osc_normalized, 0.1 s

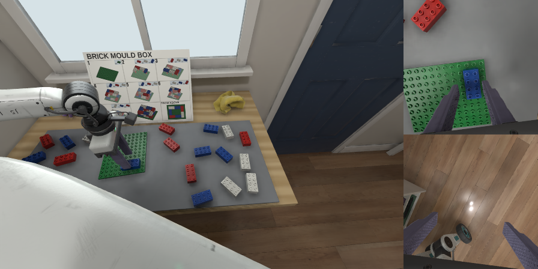R 271 -500 121, 0 0 -100, -71 -71 0, 128. L 297 375 60, 0 0 -100, -84 -55 0, 45. Base. Head 22 51. Camera 141 28 535, 58 24 -78, 38 -93 0

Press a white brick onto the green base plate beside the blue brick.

[0.000, 0.000, 0.000, 0.000, 0.000, 0.000, -1.00, 0.025, 0.115, 0.072, 0.001, -0.002, 0.158, 0.29, 0.000, 0.000, 0.000, 0.000, 0.000]
